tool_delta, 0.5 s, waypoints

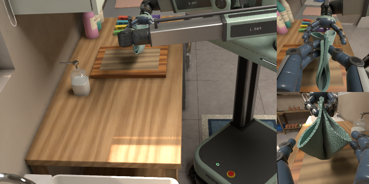R -69 878 1579, -19 10 -98, -98 0 19, 118, tips 0 -68 146, 12 67 147, -12 67 147. L -87 832 1496, 13 39 91, 99 0 -14, 10, tips 0 17 146, 12 -9 147, -12 -10 147. Camera 1051, -6 62 78, 100 9 0

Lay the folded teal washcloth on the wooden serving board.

R501500505500501500490t500505500i500495500m500495500 L500500500500500500491t500491496i500507497m500506498
